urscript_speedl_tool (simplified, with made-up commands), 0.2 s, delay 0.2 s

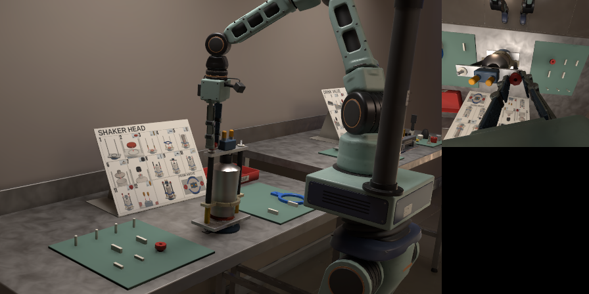R -2 335 1566, 1 100 0, -33 0 -94, 31. Base. Camera 619, 1 22 98, 100 -7 0

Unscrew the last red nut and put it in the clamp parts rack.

speedl(in_tool([0.000, 0.000, -0.001, -0.01, 0.01, 1.75]), a=5)
rq_move(170)
set_base([0.000, 0.000, 0.00])
